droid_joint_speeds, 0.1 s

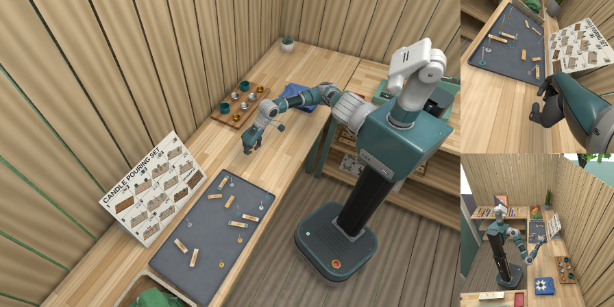R joints -48 40 51 125 66 -65 -10, 299 -430 114, 0 1 -100, 100 5 0, 7, tips 18 31 107, 18 64 108, 6 44 74, -10 40 66, -21 39 60. Torso joints 697. Base. Camera 809 226 1187, -31 -53 -79, -82 58 -6

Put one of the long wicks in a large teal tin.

[0.22, 0.35, -0.55, 0.29, -0.14, -0.03, 0.14, 0.92, 0.003, 0.018, 0.010, -0.008, 0.022, 0.011, 0.000, 0.000, 0.020, 0.000, 0.003, 0.017, 0.000, 0.010, 0.010, 0.001, 0.000, 0.000, 0.00]
